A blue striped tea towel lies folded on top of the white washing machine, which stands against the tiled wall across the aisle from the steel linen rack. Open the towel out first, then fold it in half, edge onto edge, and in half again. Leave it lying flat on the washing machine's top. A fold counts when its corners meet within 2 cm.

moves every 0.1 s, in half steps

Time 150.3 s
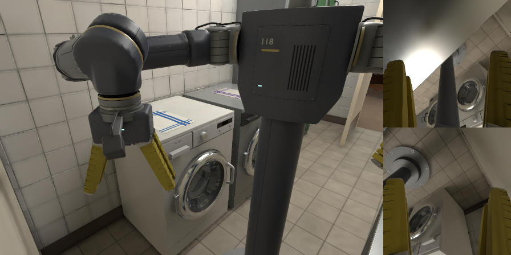C523 R472566334500600500400500496110e424518405 L571537300500600500400500496110e654499285

hold
Re502516499
Re504540495
Re510556493
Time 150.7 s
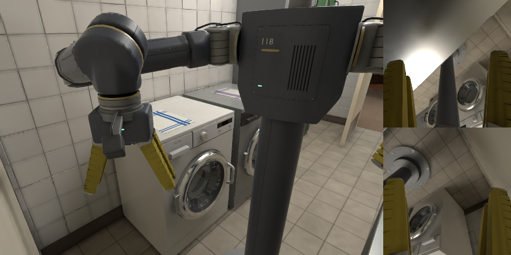C523 R472566334500600500400500496110e425522405 L571537300500600500400500496110e654499285

Re511558492
Re513556491
Re515554490
Re517550489
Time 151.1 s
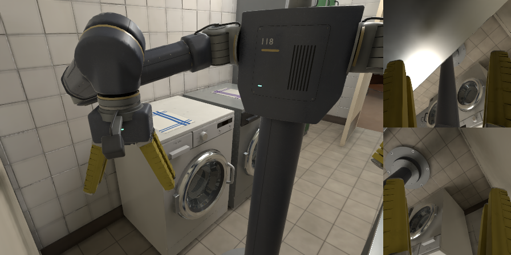C523 R472566334500600500400500496110e428534403 L571537300500600500400500496110e654499285

Re518544491
R500500500500500500460e516538492
R492500506498502501460e506528503
R481498515495504503460e495518521
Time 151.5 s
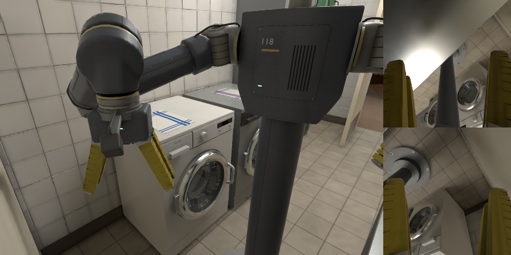C523 R470566334500600499400500497110e431542402 L571537300500600500400500496110e654499285

R464494530488506504500
R450492542482506505460
R433490553478510505460e474540593
R423490564473512505460e479552606
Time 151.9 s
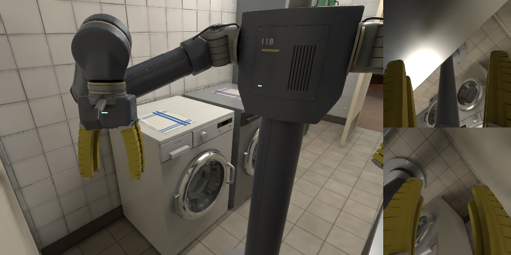C523 R459564344496599484400497504065e426548416 L571537300500600500400500496110e654499285

R416488567472512506464e487558613
R415488570472514506500e499562609
R416488567472514506500e511568603
R417488566472512506500e524572592
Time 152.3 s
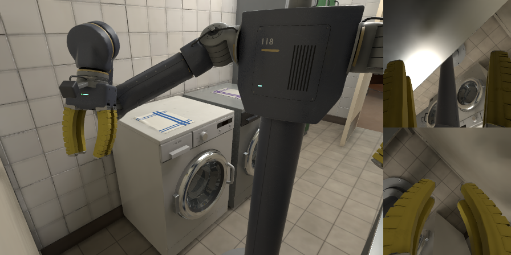C523 R440561359490593463401495514037e426561440 L571537300500600500400500496110e654499285

R416486567472514506500e537576578
R416486567472514508500e548582561
R416488567472514508500e557584540
R415488566472514508500e562582519
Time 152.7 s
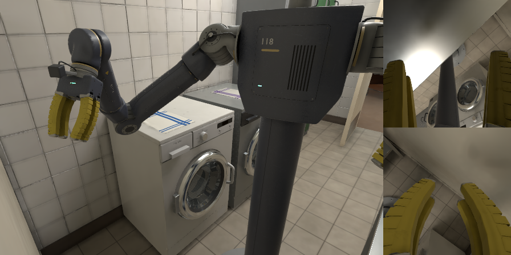C523 R425558372483584448403495523037e435579453 L571537300500600500400500496110e654499285

R413488566472514506500e565576495
R416488567472514506500e563568473
R416488567472516508500e557556454
R416488567472516508500e547538439
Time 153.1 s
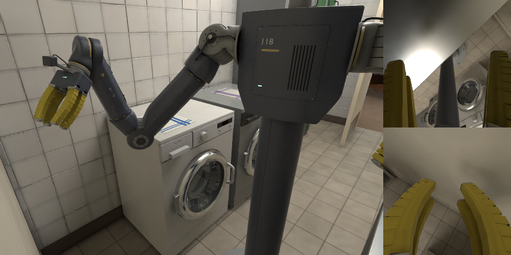C523 R404555389472568432406497535037e448593450 L571537300500600500400500496110e654499285

R421490569474518507500e535524434
R427490575479520507500e524512438
R439492582484526508500e515504447
R447494587487530509500e510500451
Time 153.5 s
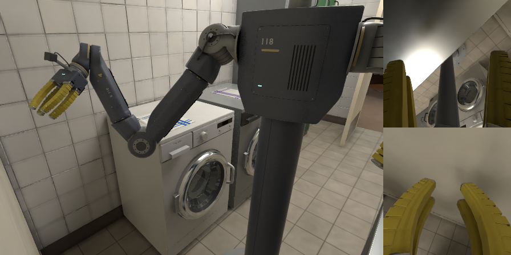C523 R391553404460556427412499547037e454596438 L571537300500600500400500496110e654499285

R454496592490534507500e506494452
R458496597493536508500e499486446
R461494598495538507500e492474434
R463494597495538507500e484458418
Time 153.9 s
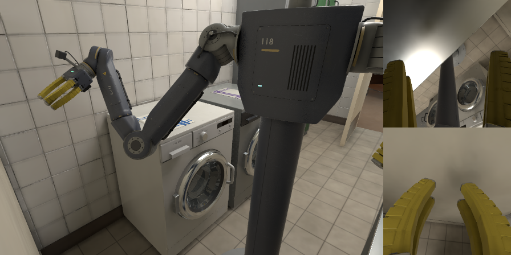C523 R380552428437548439430498571037e453594429 L571537300500600500400500496110e654499285

R461494598495538507500e470430396
R461496598497538506500e462410394
R463498597496538505500e466430436
R465496596494538506500e480476497
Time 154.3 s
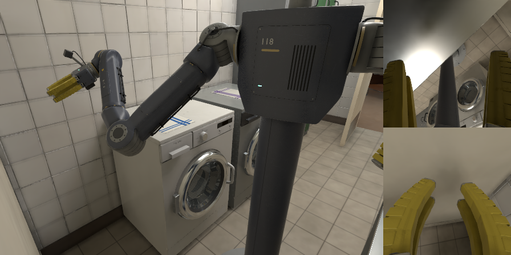C523 R372552450421542456451499587037e447580412 L571537300500600500400500496110e654499285

R467494599497538506500e491510534
R470494597497538506500e496518543
R490496592497534499500e490508537
R513500584496528493500e483492527
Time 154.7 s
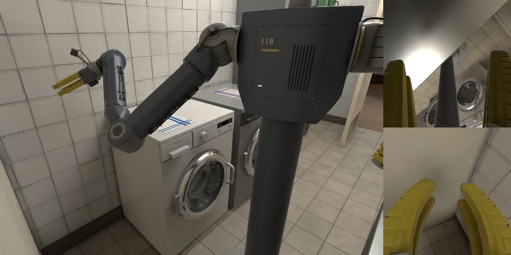C523 R369551471412541477475501597037e444581421 L571537300500600500400500496110e654499285

R542504575498522483500e467466511
R564508566498516474500e449428489
R565506549499512476500e445408477
R550506535499508480500e446390465
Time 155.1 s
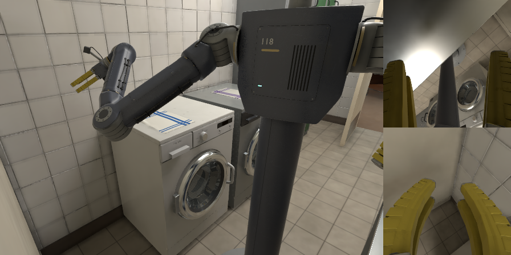C523 R380553483416552485486505599037e435569420 L571537300500600500400500496110e654499285

R539506527500506482500e447374465
R538506525498504483500e453378475
R546504528500504482500e461392496
R565508542499508473500e459392517
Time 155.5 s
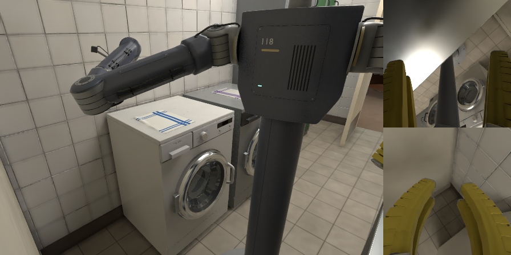C523 R391554491423563489491507599037e425544415 L571537300500600500400500496110e654499285

R583510554498510467500e461402541
R591512560497510465500e466422559
R592512562497510465500e472448567
R594512561497512465500e478470573
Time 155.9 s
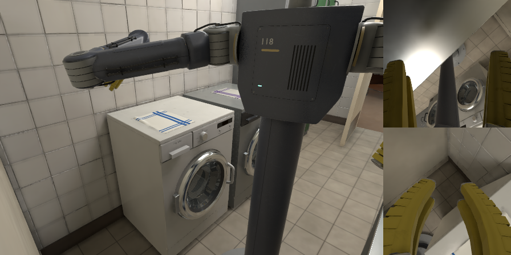C523 R410557504440580492501511599037e417527426 L571537300500600500400500496110e654499285

R595512563497512465500e482482577
R592512562497510465500e486492580
R592512562499510464500e490500580
R593512564499510464500e493508581
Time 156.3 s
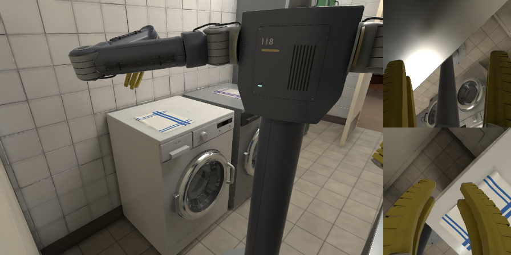C523 R430560517461592495512511599037e414524443 L571537300500600500400500496110e654499285

R593510564499512464500e498514582
R591510565497512465500e501518583
R593510564497512465500e505520581
R594512566499510464500e508518579
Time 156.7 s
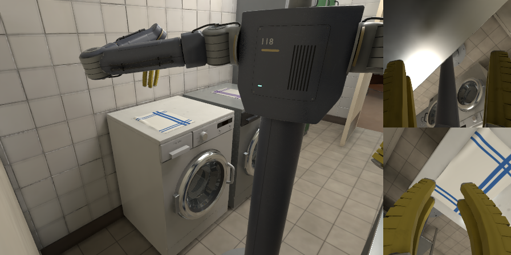C523 R450563530484599494523509597037e414526461 L571537300500600500400500496110e654499285

R594512566499510464500e511520576
R593510564499510464500
R589508561500510466500
R579508555500510470500
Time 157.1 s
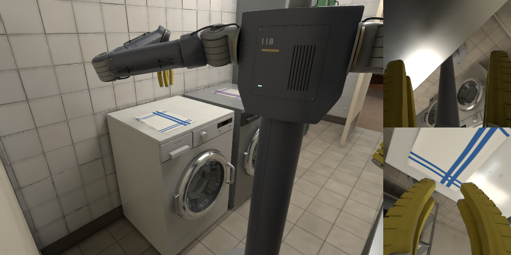C523 R468565541505600493531505595037e417532478 L571537300500600500400500496110e654499285

R566506547500508475500
R547504534501504481500
R529502521502502487500
R513502511502502492500
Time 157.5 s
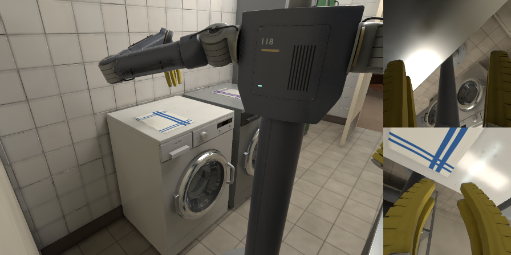C523 R479566549519598492535501594037e420535487 L571537300500600500400500496110e654499285

hold
hold
R498504501501494502500
R497512504499488503500
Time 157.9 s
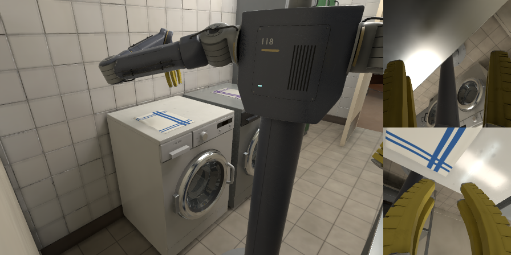C523 R479566549519598493534500594037e420536487 L571537300500600500400500496110e654499285

R495522507499480503500
R494530510500472504500
R492536511499468507500
R492538511499466507500e507526496
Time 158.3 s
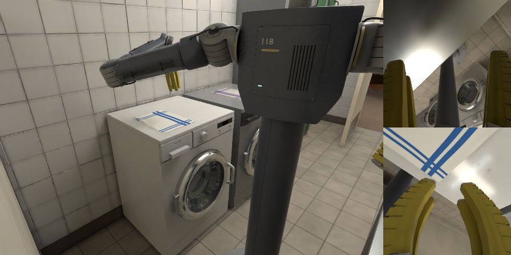C523 R477573551516599496513502599037e421539486 L571537300500600500400500496110e654499285

R492538511499464507500e507530496
R492538511499464507500
R492538511499464507500
R492538511499464507500
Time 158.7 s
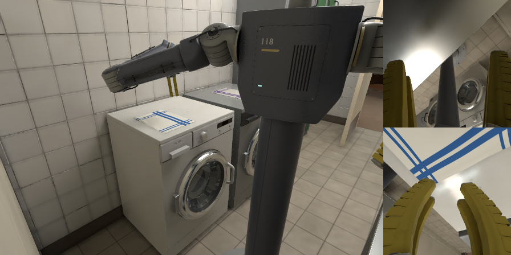C523 R476582553512599498486503599037e422545485 L571537300500600500400500496110e654499285

R492538511499464507500
R493538513499464507500
R493538513499464507500
R492538511499464507500
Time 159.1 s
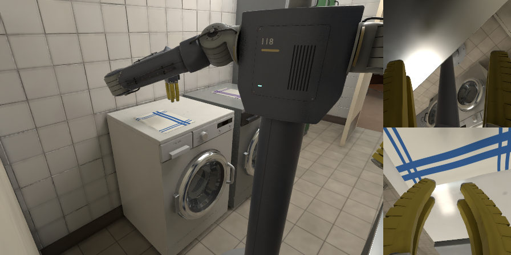C523 R474590556507600500460503591037e424549486 L571537300500600500400500496110e654499285

R491538509499464507500
R492538511499464507500
R492536511499466507500e514528504
R494532510499470507500
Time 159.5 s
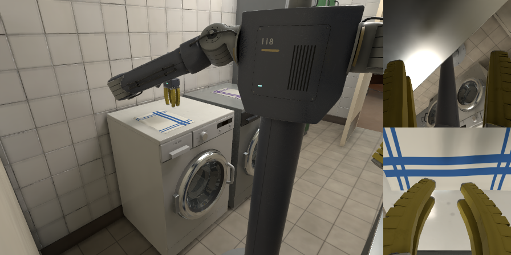C523 R473598558502600500437501578037e426554486 L571537300500600500400500496110e654499285

R495524507500478504500
R496516505502486504500
R498508501501492502500
hold
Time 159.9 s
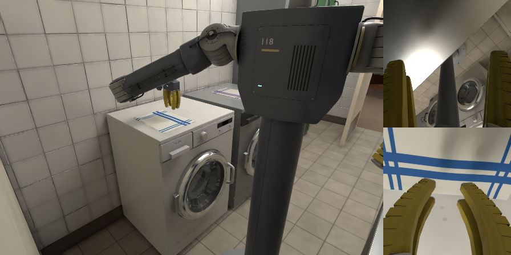C523 R472601559500600500430500572037e428557487 L571537300500600500400500496110e654499285

hold
hold
R505514504
R508532507
R509548509
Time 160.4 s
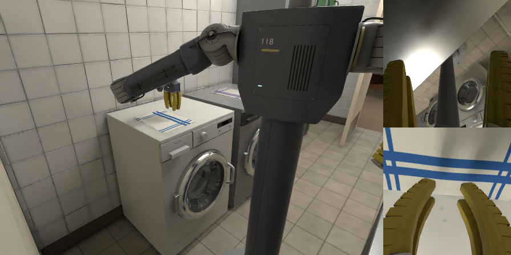C523 R473603560500600500430500572037e429558487 L571537300500600500400500496110e654499285

R507552510e533564494
R504542507e551594489
R504528503e555592489
R503512501e535554493
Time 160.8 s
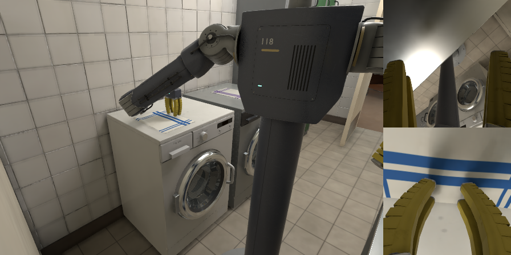C523 R474613561500600500430500572037e437574486 L571537300500600500400500496110e654499285

R503504501500500500500
hold
hold
hold
R499502498
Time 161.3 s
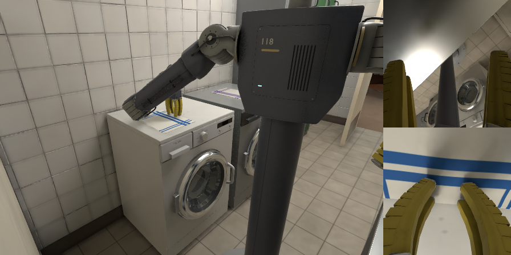C523 R474613561500600500430500572037e439576486 L571537300500600500400500496110e654499285

R500506500
R500508500
R500508500
R500508500e509514495
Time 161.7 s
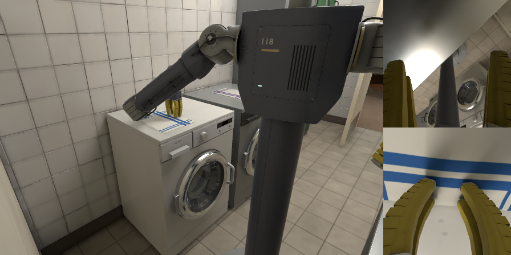C523 R474615561500600500430500572037e440577485 L571537300500600500400500496110e654499285

R500508500e513518495
R500508500e512516496
R500500500e498498501
Re494492501
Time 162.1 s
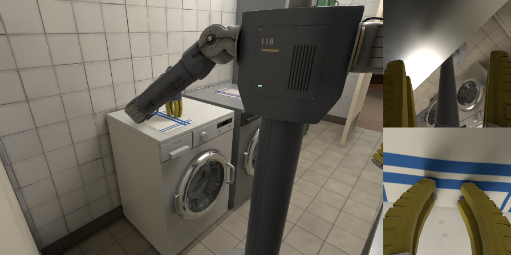C523 R474615561500600500430500572036e441579485 L571537300500600500400500496110e654499285

hold
hold
hold
hold
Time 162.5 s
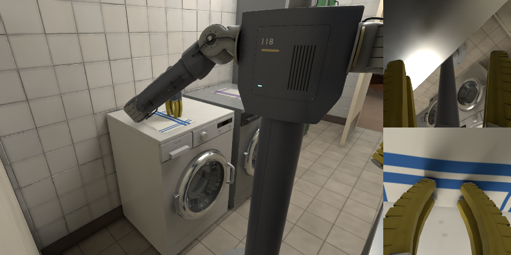C523 R474615561500600500430500572036e441578485 L571537300500600500400500496110e654499285

R500502500500500500490
R500504500500500500490
R500506500500500500490
R500508500
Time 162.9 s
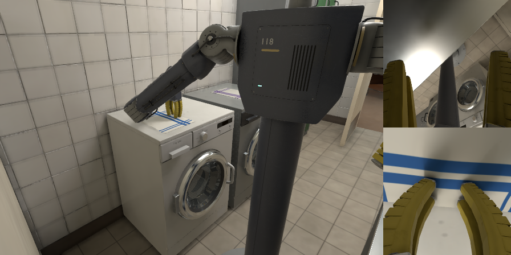C523 R474616561500600500430500572036e441579485 L571537300500600500400500496110e654499285

Re507510496
R500508500500500500490
R500506500500500500490
R499506498500500500490
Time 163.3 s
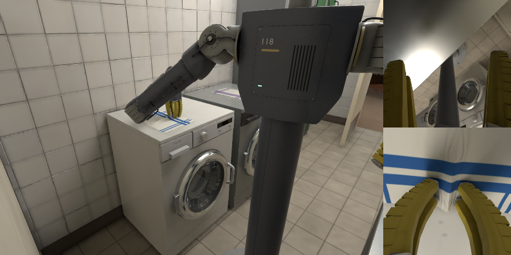C523 R474616561500600500430500572028e441580485 L571537300500600500400500496110e654499285

R499506498500500500490
hold
R500506500500500500490
R500504500500500500490
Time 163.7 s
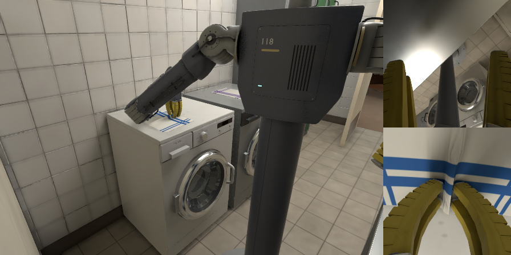C523 R474616561500600501430500572013e442580484 L571537300500600500400500496110e654499285

R500504500498500501492
R500504500498500501494
hold
hold
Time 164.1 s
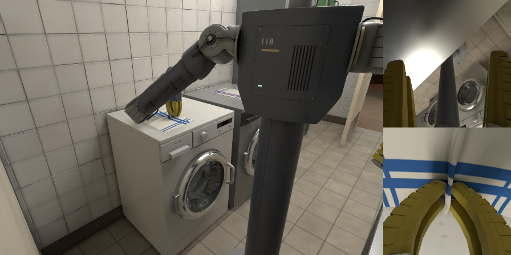C523 R474616561500600500430500572005e442580485 L571537300500600500400500496110e654499285

R506502506e522526504
R513502511500502500500e548548513
R524502519e571564523
R529502525502500499500e577560530
